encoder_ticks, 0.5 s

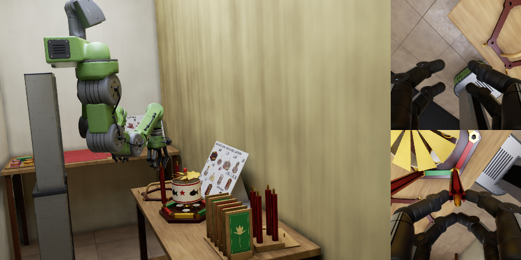R joints -56 3 57 55 117 152 -42, 341 188 227, 0 0 -100, -82 -57 0, 17, tips 19 -14 146, 18 18 147, -18 6 146, -18 -4 146. L joints 70 -17 77 47 128 137 -167, 223 592 200, -1 0 -100, 71 -71 0, 30, tips 18 23 147, 18 -23 147, -18 -23 147, -18 23 147. Torso joints 763. Base. Camera -19 -1558 642, 30 94 -14, 95 -31 -6
1413,2078,2692,2676,3375,3778,1568,17,19,-14,146,18,18,147,-18,6,146,-18,-4,146,2845,1860,2927,2578,3502,3610,146,30,18,23,147,18,-23,147,-18,-23,147,-18,23,147,763,0,0,2048

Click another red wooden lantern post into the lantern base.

1417,2099,2641,2690,3407,3740,1596,2,19,0,140,18,-4,138,-18,-13,136,-18,15,136,2845,1860,2927,2578,3502,3610,146,30,18,23,147,18,-23,146,-18,-23,146,-18,23,146,763,0,0,2048
